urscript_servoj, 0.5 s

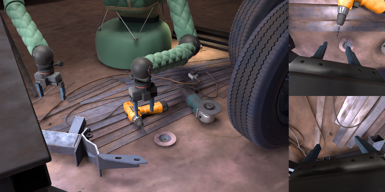R joints 83 24 -109 76 -92 67 -127, 882 -88 168, 0 0 -100, 0 100 0, 110. L joints 36 26 -22 78 34 -105 54, 870 362 157, 0 1 -100, -64 77 1, 60. Torso joints 105. Camera 1886 719 909, -80 -28 -53, -31 95 -3
servoj([1.4406, 0.4220, -1.8958, 1.3203, -1.6033, 1.1723, -2.2164]) # right
rq_move(0) # right
servoj([0.6266, 0.4460, -0.3841, 1.3654, 0.5880, -1.8253, 0.9511]) # left
rq_move(116) # left
set_torso([0.105])

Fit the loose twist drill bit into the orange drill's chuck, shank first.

halt
